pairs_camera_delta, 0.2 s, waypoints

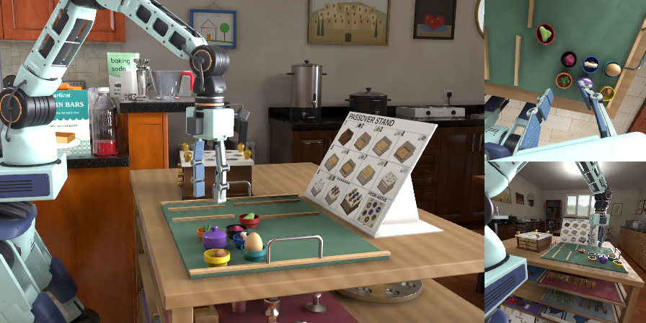R -73 64 1090, -1 98 18, 68 14 -72, 61. Base. Camera 376, 1 -98 -17

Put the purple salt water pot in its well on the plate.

position x=+9 y=+19 z=-44 rotation rx=-0.5 ry=-11.0 rz=-2.5 | base forward=+0 left=+0 turn_left=+0.0
